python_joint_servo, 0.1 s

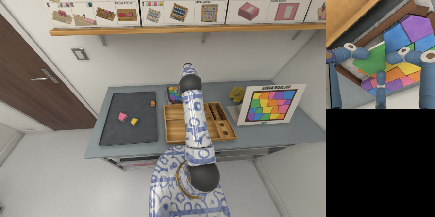R joints -4 57 -20 62 19 64 -40, 659 -61 76, 0 0 -100, 91 42 0, 37, tips 0 -30 133, 16 10 129, -27 17 134. Torso joints 588. Base. Camera 15 146 745, 61 -4 -79, -6 -100 0
arm.servo_j([-0.074, 1.004, -0.352, 1.077, 0.328, 1.116, -0.701])
arm.gripper.move(0.037)
arm.move_thumb(0.000, -0.030, 0.133)
arm.move_index(0.016, 0.010, 0.129)
arm.move_middle(-0.027, 0.017, 0.134)
torso.move(0.588)
base.move(0.000, 0.000, 0.000)

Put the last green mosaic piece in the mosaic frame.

arm.servo_j([-0.076, 0.992, -0.350, 1.100, 0.328, 1.095, -0.713])
arm.gripper.move(0.022)
arm.move_thumb(0.000, -0.021, 0.129)
arm.move_index(0.015, 0.009, 0.128)
arm.move_middle(-0.020, 0.006, 0.129)
